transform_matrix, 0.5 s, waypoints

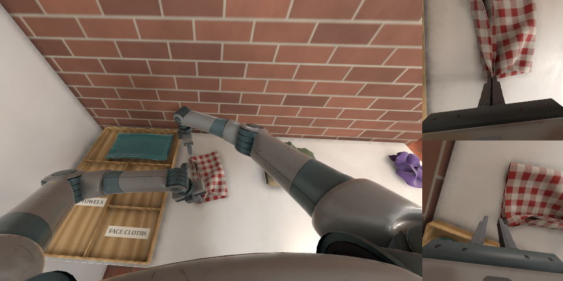R 667 58 844, -3 -1 -100, -99 -11 3, 28. L 377 20 831, 2 -24 -97, 11 -96 25, 2. Base. Head -7 51. Camera 133 -7 1576, 63 -7 -78, -11 -99 0
right matrix: 0.111 -0.993 -0.033 0.667 -0.994 -0.111 -0.007 0.058 0.003 0.034 -0.999 0.844; gripper: 0.028
left matrix: 0.994 0.109 0.022 0.377 0.111 -0.963 -0.245 0.020 -0.005 0.246 -0.969 0.831; gripper: 0.002
base: 0.000 0.000 0.000
head: -0.114 0.884

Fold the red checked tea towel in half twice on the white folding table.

right matrix: 0.111 -0.994 0.001 0.671 -0.994 -0.111 -0.003 0.058 0.003 -0.001 -1.000 0.889
left matrix: 0.994 0.110 0.022 0.376 0.112 -0.963 -0.245 0.020 -0.005 0.246 -0.969 0.831; gripper: 0.000
